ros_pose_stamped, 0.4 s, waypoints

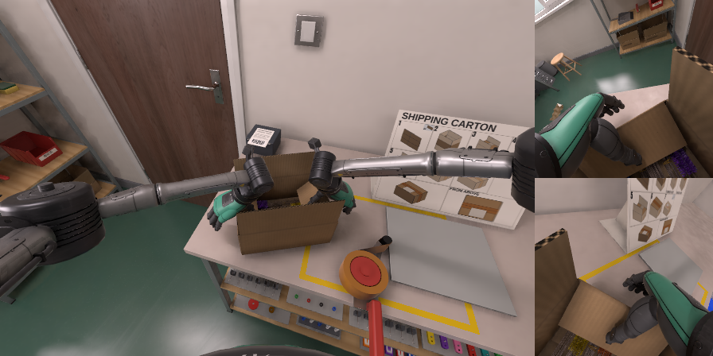R 506 -183 890, 16 20 -97, 17 -97 -17, 90, tips 15 -7 124, 21 99 126, 4 98 126, -13 100 121, -27 96 106. L 467 95 886, 19 -14 -97, 11 -98 17, 90, tips 15 6 124, 21 -99 125, 4 -99 125, -12 -99 122, -27 -98 106. Base. Head 0 45. Camera 91 0 1433, 69 0 -72, 0 -100 0
right_pose: {position: {x: 0.5060, y: -0.1831, z: 0.8896}, orientation: {x: -0.989, y: -0.076, z: -0.087, w: 0.092}}
right_gripper: {position: 0.0905}
right_thumb: {thumb_x: 0.0147, thumb_y: -0.0068, thumb_z: 0.1242}
right_index: {index_x: 0.0215, index_y: 0.0989, index_z: 0.1258}
right_middle: {middle_x: 0.0038, middle_y: 0.0984, middle_z: 0.1257}
right_ring: {ring_x: -0.0128, ring_y: 0.0999, ring_z: 0.1211}
right_little: {little_x: -0.0267, little_y: 0.0964, little_z: 0.1063}
left_pose: {position: {x: 0.4670, y: 0.0955, z: 0.8863}, orientation: {x: 0.991, y: 0.061, z: 0.091, w: 0.078}}
left_gripper: {position: 0.0900}
left_thumb: {thumb_x: 0.0149, thumb_y: 0.0062, thumb_z: 0.1242}
left_index: {index_x: 0.0209, index_y: -0.0989, index_z: 0.1254}
left_middle: {middle_x: 0.0040, middle_y: -0.0986, middle_z: 0.1250}
left_ring: {ring_x: -0.0123, ring_y: -0.0993, ring_z: 0.1219}
left_little: {little_x: -0.0274, little_y: -0.0981, little_z: 0.1056}
base: {forward: 0.0000, left: 0.0000, turn_left: 0.000}
head: {pan: 0.000, tilt: 0.786}

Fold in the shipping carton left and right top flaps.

right_pose: {position: {x: 0.5065, y: -0.1942, z: 0.8838}, orientation: {x: -0.991, y: -0.073, z: -0.086, w: 0.072}}
right_gripper: {position: 0.0735}
right_thumb: {thumb_x: 0.0146, thumb_y: 0.0026, thumb_z: 0.1254}
right_middle: {middle_x: 0.0039, middle_y: 0.0985, middle_z: 0.1257}
right_ring: {ring_x: -0.0127, ring_y: 0.0991, ring_z: 0.1215}
right_little: {little_x: -0.0274, little_y: 0.0991, little_z: 0.1047}
left_pose: {position: {x: 0.4657, y: 0.1062, z: 0.8823}, orientation: {x: 0.992, y: 0.062, z: 0.091, w: 0.060}}
left_gripper: {position: 0.0738}
left_thumb: {thumb_x: 0.0151, thumb_y: -0.0018, thumb_z: 0.1257}
left_middle: {middle_x: 0.0041, middle_y: -0.0988, middle_z: 0.1250}
left_ring: {ring_x: -0.0122, ring_y: -0.0988, ring_z: 0.1218}
left_little: {little_x: -0.0275, little_y: -0.0990, little_z: 0.1054}
